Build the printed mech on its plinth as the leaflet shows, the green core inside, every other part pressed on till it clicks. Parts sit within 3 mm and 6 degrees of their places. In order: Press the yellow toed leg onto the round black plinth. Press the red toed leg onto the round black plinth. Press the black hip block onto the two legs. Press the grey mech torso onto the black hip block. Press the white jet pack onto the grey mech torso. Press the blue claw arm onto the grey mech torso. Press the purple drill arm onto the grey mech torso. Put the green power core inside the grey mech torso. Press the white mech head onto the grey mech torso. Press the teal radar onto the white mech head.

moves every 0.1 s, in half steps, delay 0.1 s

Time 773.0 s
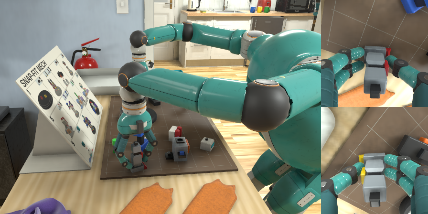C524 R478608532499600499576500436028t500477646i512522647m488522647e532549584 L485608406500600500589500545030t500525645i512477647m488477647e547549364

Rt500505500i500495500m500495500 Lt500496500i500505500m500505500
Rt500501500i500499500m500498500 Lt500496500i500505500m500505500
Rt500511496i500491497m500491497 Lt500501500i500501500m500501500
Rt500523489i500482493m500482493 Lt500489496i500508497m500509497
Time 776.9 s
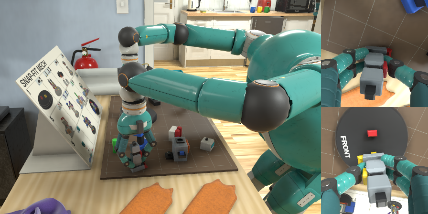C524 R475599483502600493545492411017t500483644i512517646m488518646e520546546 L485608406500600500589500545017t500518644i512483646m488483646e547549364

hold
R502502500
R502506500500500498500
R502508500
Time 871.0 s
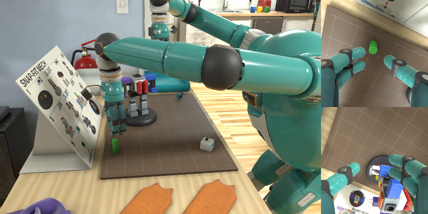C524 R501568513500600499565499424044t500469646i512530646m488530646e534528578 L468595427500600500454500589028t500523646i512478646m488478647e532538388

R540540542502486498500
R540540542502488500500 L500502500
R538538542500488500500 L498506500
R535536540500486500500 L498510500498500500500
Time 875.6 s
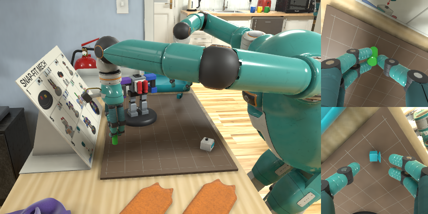C524 R523600536500600500587500450044t500469646i512530646m488530646e554539605 L468596427501600497453503588006t500511645i512488646m488489647e531539390

L504464510i500505499e499484508
L506464513e500478510
L510466521e502478510
L513468528498500498500e498486514
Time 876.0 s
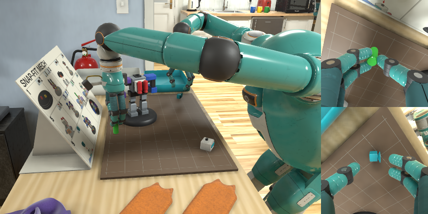C524 R523600536500600500587500450044t500469646i512530646m488530646e554539605 L469588429501600497453503588006t500511645i512488647m488489647e531535391

L516468532e500484514
L514468534e499482516
L516468536
L517466538
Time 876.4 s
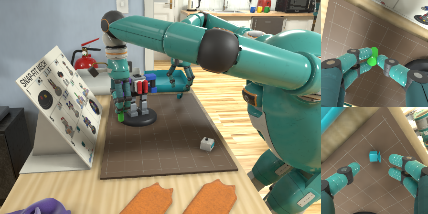C524 R523600536500600500587500450044t500469646i512530646m488530646e554539605 L472581436502600496453504588006t500511645i512488647m488489647e531531394

L519464539
L519464541
L519466541498500500500
L521464541
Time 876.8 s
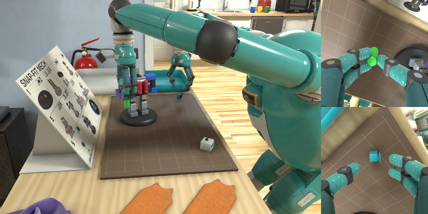C524 R523600536500600500587500450044t500469646i512530646m488530646e554539605 L476574445501600496453504588006t500511645i512488647m488489647e531527398

L520464543
L517464542
L515464542
L515466542
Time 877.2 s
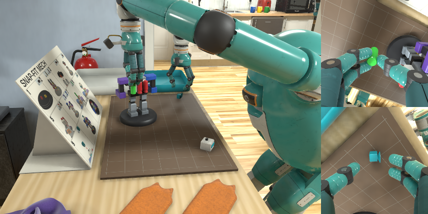C524 R523600536500600500587500450044t500469646i512530646m488530646e554539605 L480566454501600495453505588006t500511645i512488647m488489647e531523404

L513470542
L512474543
L506480546498500500500
L500486547
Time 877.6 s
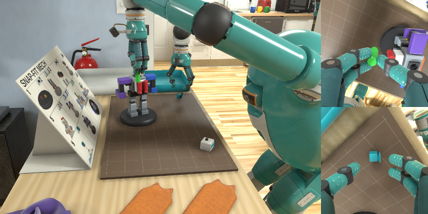C524 R523600536500600500587500450044t500469646i512530646m488530646e554539605 L483559463501600495453505588006t500511645i512488647m488489647e531520411

L494492548
L492492548
L491492544
L493492542
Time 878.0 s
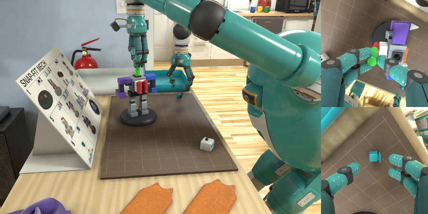C524 R523600536500600500587500450044t500469646i512530646m488530646e554539605 L482557474501600494453506588006t500511645i512488647m488489647e530519423

L493496540
L494498536
L495500529
L496504523
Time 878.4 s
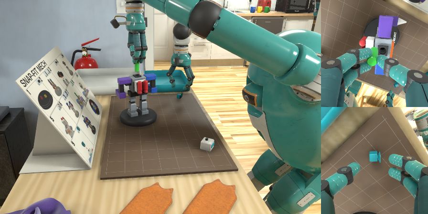C524 R523600536500600500587500450044t500469646i512530646m488530646e554539605 L480556482501600494453506588006t500511645i512488647m488489647e530519434

L497508517
L498510513
L499512508
L499512506
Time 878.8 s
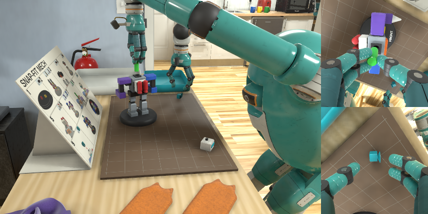C524 R523600536500600500587500450044t500469646i512530646m488530646e554539605 L480558485501600494453506588006t500511645i512488647m488489647e531520439

hold
L500502502
hold
hold
L500502500
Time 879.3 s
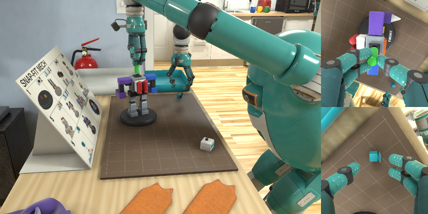C524 R523600536500600500587500450044t500469646i512530646m488530646e554539605 L480559486501600494453506588006t500511645i512488647m488489647e530521439

L500506500502502498500t500494498i500506497
L500506500
L502506500
L502506500
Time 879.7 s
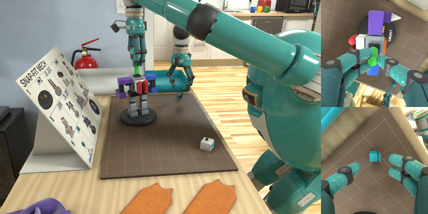C524 R523600536500600500587500450044t500469646i512530646m488530646e554539605 L480561486502600495454506588006t500512646i512489646m488489647e530522438

Lt500495499i500503499m500504499
L500502500
L500502500t500495498
hold
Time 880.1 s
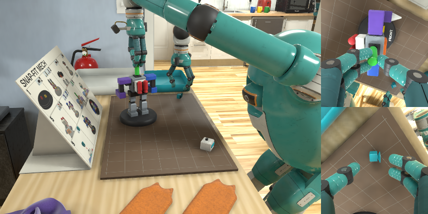C524 R523600536500600500587500450044t500469646i512530646m488530646e554539605 L480561486502600495454506588006t500512646i512489646m488489647e530522438

hold
hold
hold
L500500500502500500500
L500500500504500499500
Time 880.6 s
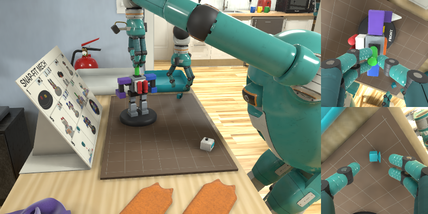C524 R523600536500600500587500450044t500469646i512530646m488530646e554539605 L480561486502600495454506588006t500512646i512489646m488489647e530522438

L500500500504500499500
L500500500504500499500
L500500500504500499500
L500500500504500499500
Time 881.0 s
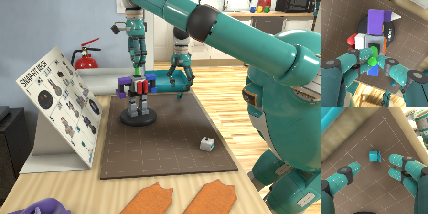C524 R523600536500600500587500450044t500469646i512530646m488530646e554539605 L480561486503600498454503589006t500512646i512489646m488489647e529522436

L500500498
L500500498
hold
hold
